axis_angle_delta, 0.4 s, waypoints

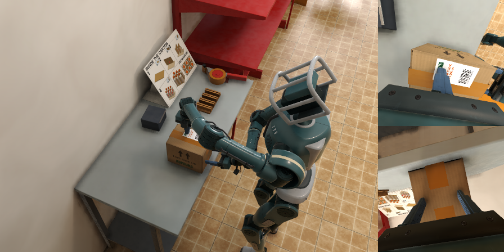R 396 55 948, 94 -2 -34, 2 100 0, 77. L 542 19 1041, 1 0 -100, -100 3 -1, 0. Base. Camera 102 1014 2432, 25 -58 -78, -92 -38 -1

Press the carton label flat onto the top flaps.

right position: 0.0 0.0 0.0
left position: -1.0 0.0 -0.4; rotation: 0.08 0.99 -0.06 0.6
base: 0.0 0.0 0.0
